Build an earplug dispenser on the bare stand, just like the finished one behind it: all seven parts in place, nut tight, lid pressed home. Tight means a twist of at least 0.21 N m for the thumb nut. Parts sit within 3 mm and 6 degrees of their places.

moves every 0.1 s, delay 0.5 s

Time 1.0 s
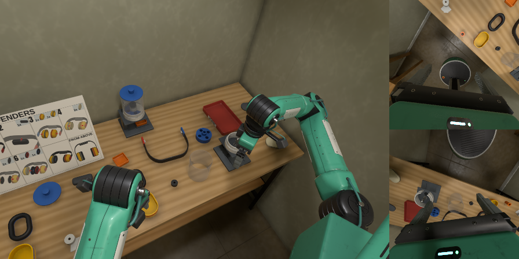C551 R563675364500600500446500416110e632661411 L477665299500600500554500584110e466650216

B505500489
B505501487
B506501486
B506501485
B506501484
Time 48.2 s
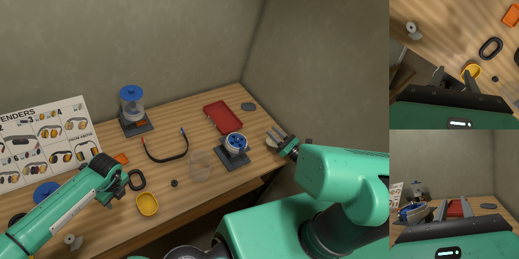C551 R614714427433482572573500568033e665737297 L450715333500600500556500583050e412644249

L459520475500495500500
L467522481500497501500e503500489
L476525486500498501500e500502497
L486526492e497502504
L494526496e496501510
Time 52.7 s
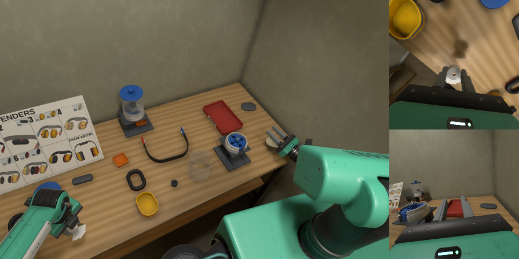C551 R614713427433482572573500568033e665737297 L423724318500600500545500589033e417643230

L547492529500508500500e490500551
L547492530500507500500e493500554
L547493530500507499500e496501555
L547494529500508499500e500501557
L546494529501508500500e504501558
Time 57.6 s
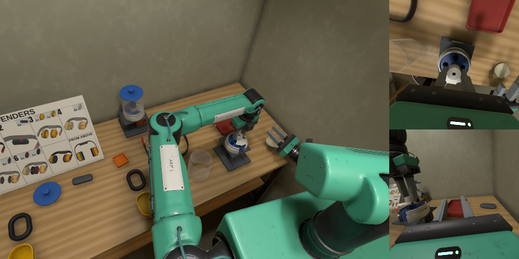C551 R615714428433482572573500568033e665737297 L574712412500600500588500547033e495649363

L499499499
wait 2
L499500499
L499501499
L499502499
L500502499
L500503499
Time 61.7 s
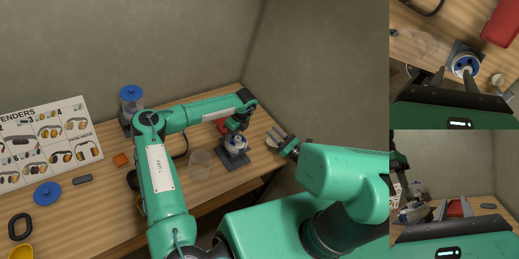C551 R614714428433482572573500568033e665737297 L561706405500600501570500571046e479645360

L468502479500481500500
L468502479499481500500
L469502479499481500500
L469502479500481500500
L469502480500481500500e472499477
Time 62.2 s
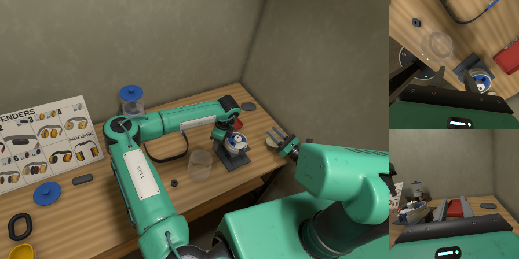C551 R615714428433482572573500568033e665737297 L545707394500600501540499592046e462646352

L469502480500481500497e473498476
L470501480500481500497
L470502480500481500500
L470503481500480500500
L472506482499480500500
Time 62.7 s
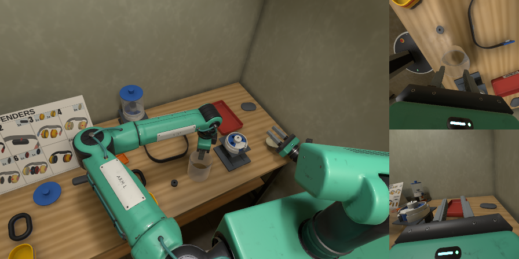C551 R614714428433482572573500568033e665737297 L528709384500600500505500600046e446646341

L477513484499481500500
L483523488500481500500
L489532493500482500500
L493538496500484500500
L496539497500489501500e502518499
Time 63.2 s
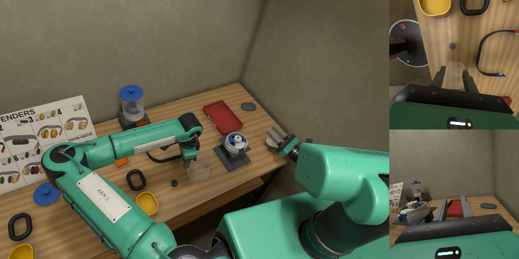C551 R614714427433482572573500568033e665737297 L512711375500600500469500595043e432647327

L498538497500493500500e503516500
L499535499
L500532499
L500526499
L501521499
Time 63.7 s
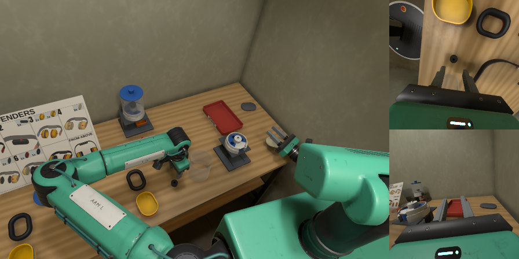C551 R614714428433482572573500568033e665737297 L506728371500600500442500582043e429656321

L500515499
L500509499
hold
hold
hold
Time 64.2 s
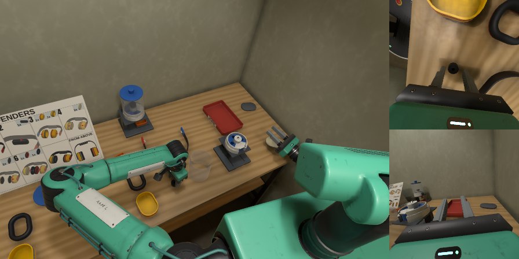C551 R614714428433482572573500568033e665736297 L506745371500600500440501580043e431664321

hold
hold
L501499500
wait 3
L501501499
L501502499
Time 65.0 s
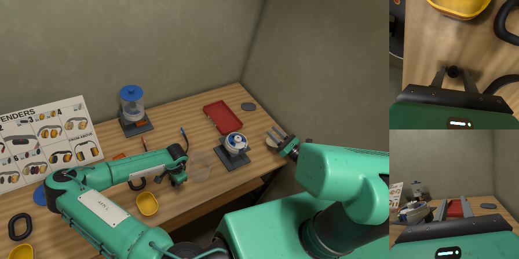C551 R614714427433482572573500568033e665736297 L506747371500600500440500580043e432665321

L501503499
L501502499
hold
L500500499
hold
hold
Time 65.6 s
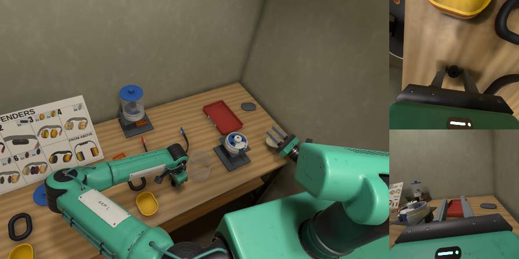C551 R614714427433482572573500568033e665736297 L506748371500600500440500580043e432666321

L500499499500500500460
L500499499500500500460
L500499499500500501460
L500499499500500501490
L500499499501500500490
L500499499501500500490
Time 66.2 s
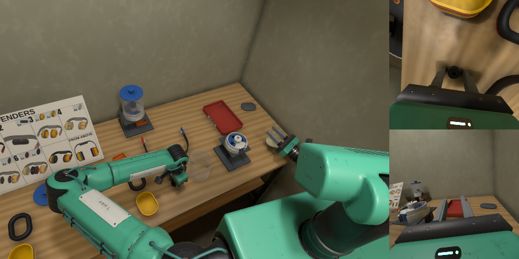C551 R614714427433482572573500568033e665736297 L506749371500600500440500580042e432666322

L500499499500500500500
hold
hold
hold
hold
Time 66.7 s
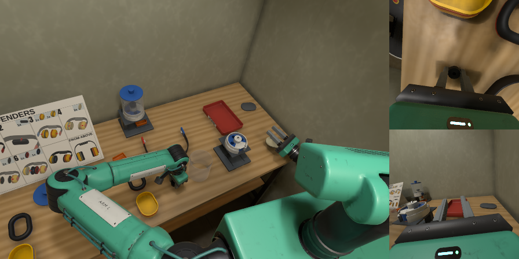C551 R614714427433482572573500568033e665736297 L506748371500600501440499580029e432666321

L501494499
L501487499
L500477499500498500500
L500469499500496500500
L501466499500492500500e496482501
L501466500500488500500
L501468500500484500500
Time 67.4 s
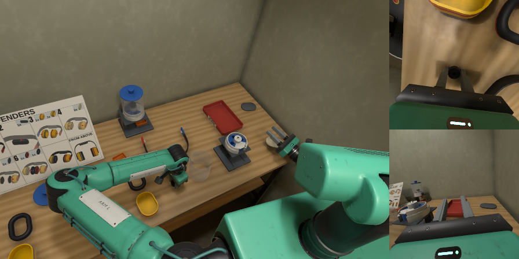C551 R614714428433482572573500568033e665736297 L506747371500600500440500580029e432665322

L501469499500482500500
L501469499500481500500
L501469500500481500500
L502470500499481500500
L504472501499481500500
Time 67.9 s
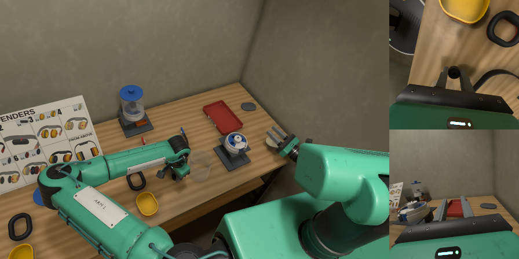C551 R614714427433482572573500568033e665737297 L506731371500600501429500571029e430657321

L509478505500481500500
L514485508500481500500
L519491511500480500500
L523495514501480500500e518497523
L525497515501481500500
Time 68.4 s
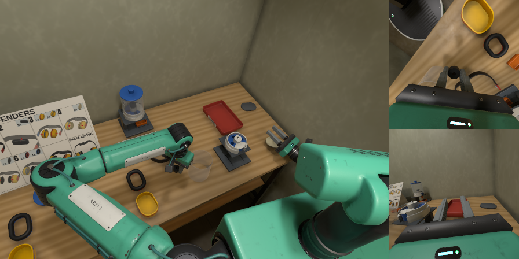C551 R614714427433482572573500568033e665737297 L507715371500600500409500541029e429651322

L525497515500481500500
L525498514500481500500
L525498514500481500500
L524497514501481500500
L524497515501481500500
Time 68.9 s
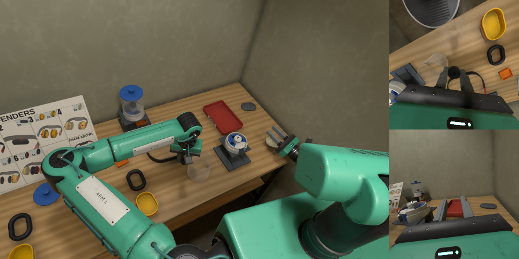C551 R614714428433482572573500568033e665737297 L517709377500600500400500506029e437650332

L524497515500481500500
L524497514500481499500
L525497514501481499500
L525497514501481500500
L524497515500481500500
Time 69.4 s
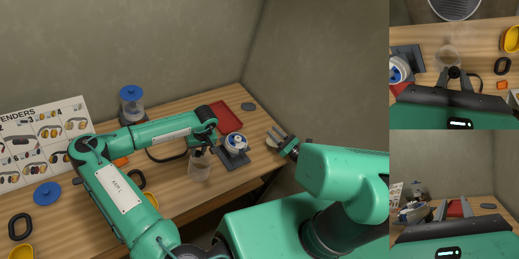C551 R614714428433482572573500568033e665737297 L530708385500600500404500471029e449651343

L524497515500481500500
L524497515501481500500
L524497515501481500500
L524497515501480500500
L524498514500480500500
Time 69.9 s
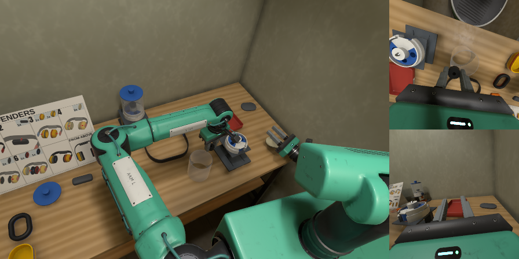C551 R614714428433482572573500568033e665737297 L543707393500600500421500439029e462652352

L524497514500481500500
L524497514501481500500
L523498514501481500500
L522499513501481499500
L519502510501481499500
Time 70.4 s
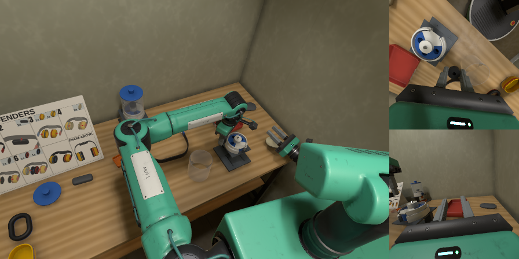C551 R615714428433482572573500568033e665737297 L557706402499600500448500415029e477652358

L516505508501481500500
L511508506500482500500
L508509503500483500500
L504508501500488500500
L501506499501492500500
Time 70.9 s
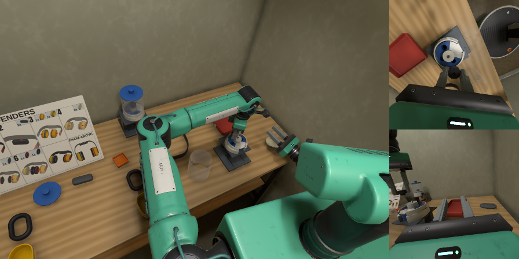C551 R615714428433482572573500568033e665737297 L570706410500600500481500402029e490652362

hold
hold
hold
hold
hold
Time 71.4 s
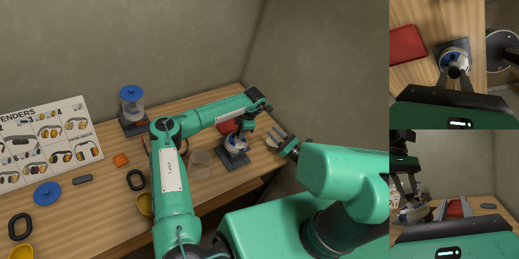C551 R615714428433482572573500568033e665737297 L575710412499600500510500400029e496655363

hold
L499499498
L498499498
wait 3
L500500498499500499500
L500501498
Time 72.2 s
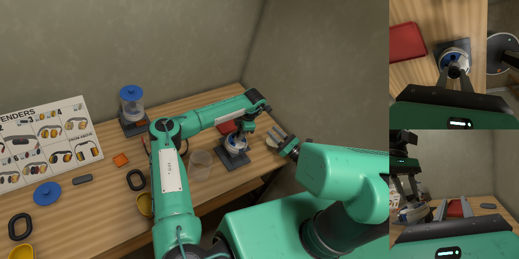C551 R615714428433482572573500568033e665737297 L574711412499600501512501401029e495655363

L499502499
L499501499
L499501499
L499501498
L499501498
L500501499
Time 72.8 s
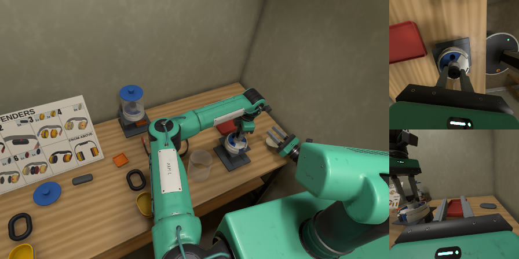C551 R615714428433482572573500568033e665737297 L574711412500600500512500401029e495655363

hold
hold
hold
L499501499
L499502499500502500500
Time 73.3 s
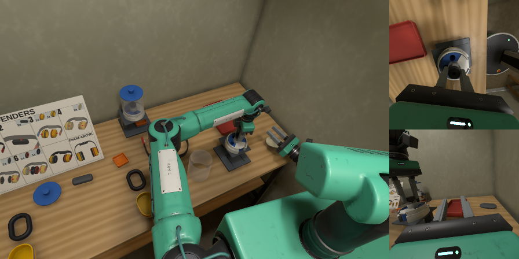C551 R615714427433482572573500568033e665737297 L574712412500600500512500401029e495656363

L499502499500514500500
L499502499500527500500
L499502499500534500500
L499502499500536500500
L499502499500536500500
L499502499500536500500
L499502499500536500500
L499502499500536500500
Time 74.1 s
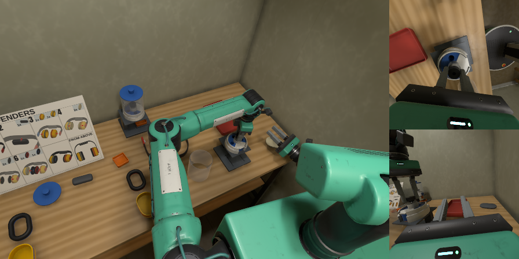C551 R615714427433482572573500568033e665737297 L574712412500600500486500401029e495655363

L499502499500536500500
L499502499500536500500
L499502499500536500500
L499502499500533500500
L499502499500521500500
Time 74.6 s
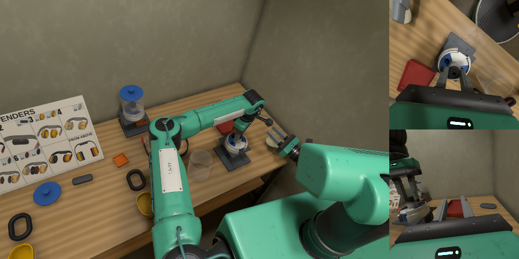C551 R615714427433482572573500568033e665737297 L574712412500600500428500430029e495654363

hold
hold
hold
L499502499500520500500
L499502499500539499500
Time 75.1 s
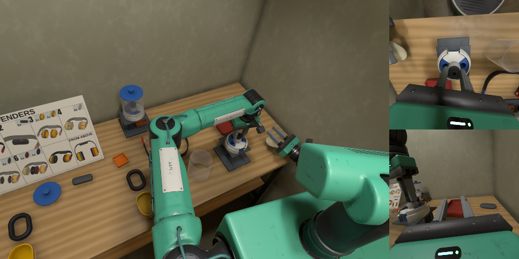C551 R615714427433482572573500568033e665737297 L574712412500600500401500485029e495653363

L499502499500547499500
L500502499500548500500
L500502499500548500500
L500502499500548499500
L499502499500548499500
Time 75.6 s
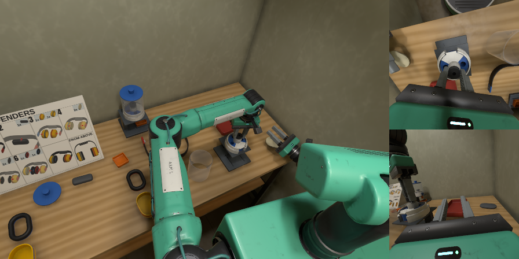C551 R615714427433482572573500568033e665737297 L574713412500600500400500506029e495652363

L499502499500547499500
L499502499500547499500
L499502499500548499500
L500502499500548500500
L500502499500544500500
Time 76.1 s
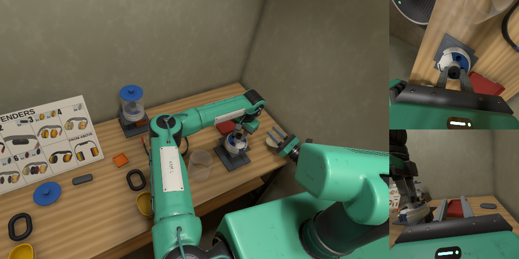C551 R614714427433482572573500568033e665737297 L574713412500600500441500581029e495651363

L499502499500529499500
hold
hold
hold
L500502499500519500500
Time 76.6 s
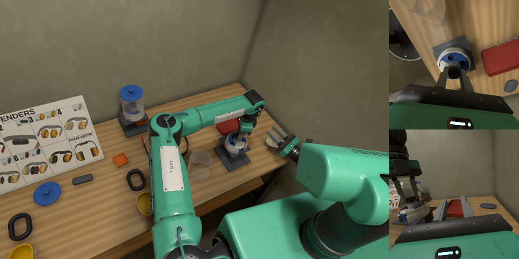C551 R614714427433482572573500568033e665737297 L574713412500600500523500597029e495650364

L500502499500538500500
L500502498500545500500
L499502498500546500500
L499502498500546500500
L499502498500546500500
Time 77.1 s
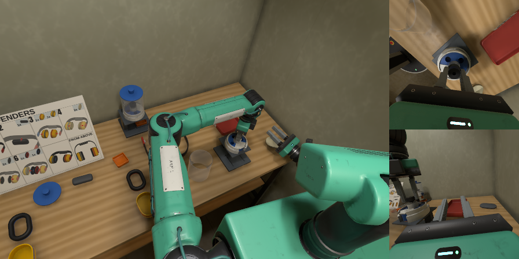C551 R615714427433482572573500568033e665737297 L574713412500600500542500591029e495650364

L499502498500546500500
L499502498500546500500
L499502498500546500500
L499502498500547500500
L499502499500547500500
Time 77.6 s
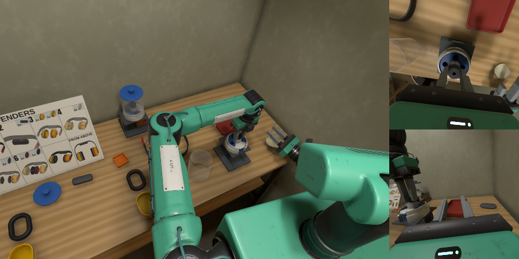C551 R615714428433482572573500568033e665737297 L574713412500600500595500532029e495649364

L499502499500543500500
L499502499500527500500
L499502499500510500500
hold
hold
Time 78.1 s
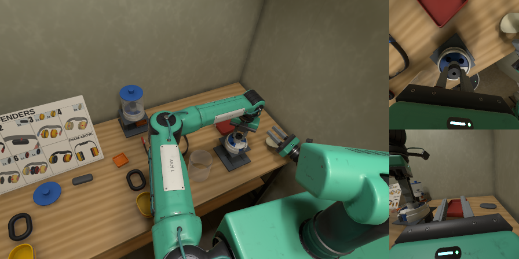C551 R615714428433482572573500568033e665737297 L574713412500600500586500450029e495648364

L499500498
L499499498500501500515
L499499498500501500511
L499499498500500500500
hold
L500499499500496500500
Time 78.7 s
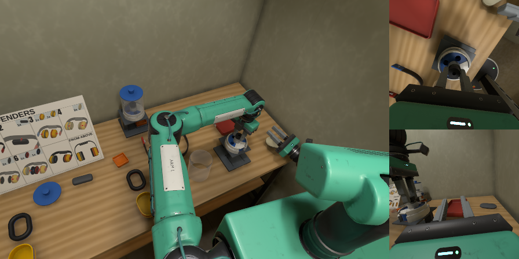C551 R615714427433482572573500568033e665737297 L574713412500600500566500425029e495648364

L500499499500477500500
L500499499500457500500
L500499499500447500500
L500499498500445500500
L499499498500444500500
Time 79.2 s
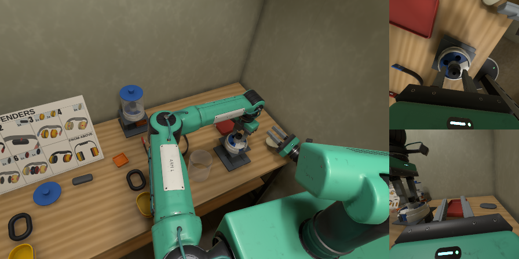C551 R615714428433482572573500568033e665737297 L574713412500600500566500425040e495648364

L499499499500444500500
L499499499500444500500
L500499499500445500500
L500499499500445500500
L500499499501444500500
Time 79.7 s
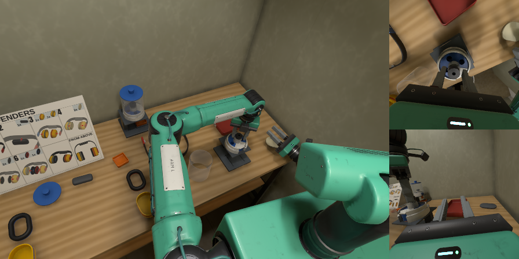C551 R615714428433482572573500568033e665737297 L575713412500600500600500498040e495648364

L499499499501444500500
L499499499500445500500
L499499499500445500500
L500499499500444500500e500506499
L499499499500444500500
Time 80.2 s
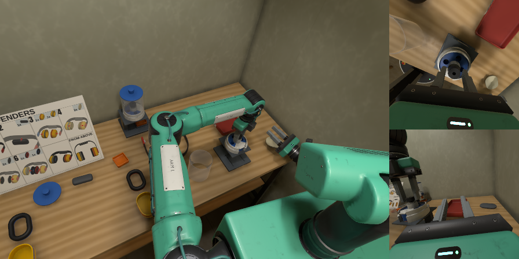C551 R615714428433482572573500568033e665737297 L575713412500600499553501585040e495649364

L499499499500444500500
L499499499500445500500
L499499499500445500500
L499499499500444501500
L499499498500444501500
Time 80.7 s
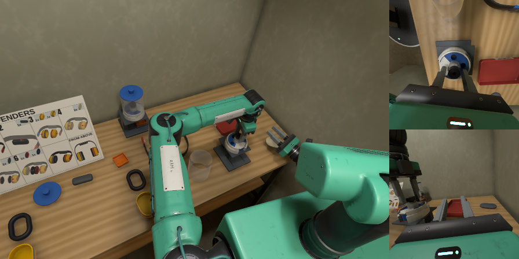C551 R615714428433482572573500568033e665737297 L575713412500600500455501589040e495651363

L499499498500445500500
L499499499500445500500
L499499499500445500500
L499499498500444500500
L499499498500444500500
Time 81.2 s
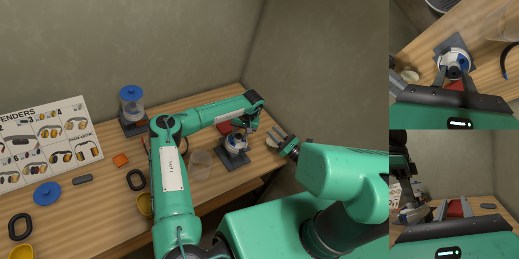C551 R615714428433482572573500568033e665737297 L574713412500600499400500507040e495652363

L500499499500445500500
L500499499500445501500
L500499498500448501500
L499499498500467500500
hold
